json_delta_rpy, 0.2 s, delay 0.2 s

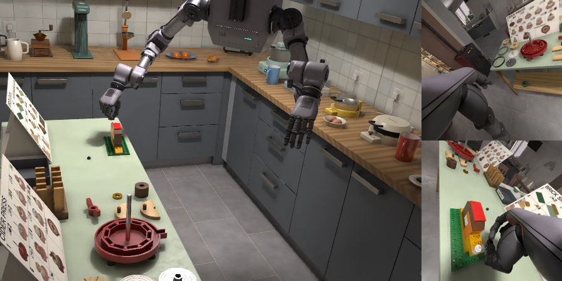R 350 -456 946, 0 0 -100, 100 0 0, 3, tips 16 32 108, 22 56 110, 5 44 64, -12 42 57, -28 39 52. L 593 425 1179, 0 0 -100, -100 0 0, 96, tips 15 12 123, 26 -105 124, 5 -106 125, -16 -106 122, -40 -102 103. Base. Camera 1962 669 1730, -85 -33 -40, -40 91 10

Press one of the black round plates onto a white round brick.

{"right": {"position": {"x": 0.3, "y": 0.4, "z": -1.0}, "grip": 0.00}}
